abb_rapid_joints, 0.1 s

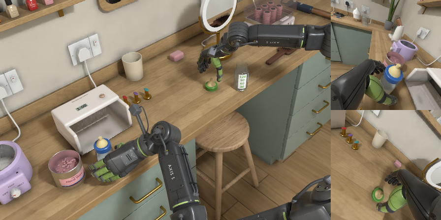R joints 87 18 -87 56 -118 61 -137, 699 -118 68, 0 0 -100, 100 2 0, 68, tips 15 5 125, 21 88 125, 4 88 125, -13 89 121, -27 91 109. L joints 40 32 -30 90 -11 -91 133, 633 389 57, 78 9 -62, 15 -99 4, 84, tips 15 3 124, 20 -96 125, 4 -96 125, -12 -95 122, -28 -96 107. Torso joints 319. Camera -47 652 820, 61 -45 -65, -64 -76 -8
T_ROB_R: MoveAbsJ [87.3,18.1,-86.8,55.9,-117.8,61.5,-137.4], vmax, fine, tool0;
T_ROB_R: g_MoveTo 68.0;
T_ROB_R: Set_thumb [14.9,5.4,124.6];
T_ROB_R: Set_index [20.6,88.4,125.3];
T_ROB_R: Set_middle [4.0,88.3,125.4];
T_ROB_R: Set_ring [-12.5,89.3,121.4];
T_ROB_R: Set_little [-27.4,91.2,108.5];
T_ROB_L: MoveAbsJ [40.0,31.8,-29.5,90.2,-11.2,-91.1,132.6], vmax, fine, tool0;
T_ROB_L: g_MoveTo 83.6;
T_ROB_L: Set_thumb [15.3,2.9,124.2];
T_ROB_L: Set_index [20.4,-95.7,125.2];
T_ROB_L: Set_middle [4.1,-95.8,125.3];
T_ROB_L: Set_ring [-12.1,-95.4,121.5];
T_ROB_L: Set_little [-27.8,-95.7,106.5];
Set_torso [319.2];

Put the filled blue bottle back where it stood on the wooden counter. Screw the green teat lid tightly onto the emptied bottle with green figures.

T_ROB_R: g_MoveTo 68.3;
T_ROB_R: Set_thumb [15.0,5.1,124.6];
T_ROB_R: Set_index [20.6,88.7,124.8];
T_ROB_R: Set_middle [4.0,88.2,125.4];
T_ROB_R: Set_ring [-12.6,89.1,121.4];
T_ROB_R: Set_little [-27.4,91.1,108.8];
T_ROB_L: MoveAbsJ [40.0,31.9,-29.5,90.4,-11.1,-91.2,132.5], vmax, fine, tool0;
T_ROB_L: g_MoveTo 83.2;
T_ROB_L: Set_thumb [14.7,2.3,124.1];
T_ROB_L: Set_index [21.4,-95.7,125.2];
T_ROB_L: Set_middle [4.1,-96.0,125.3];
T_ROB_L: Set_ring [-12.0,-95.7,121.5];
T_ROB_L: Set_little [-27.6,-96.2,106.3];
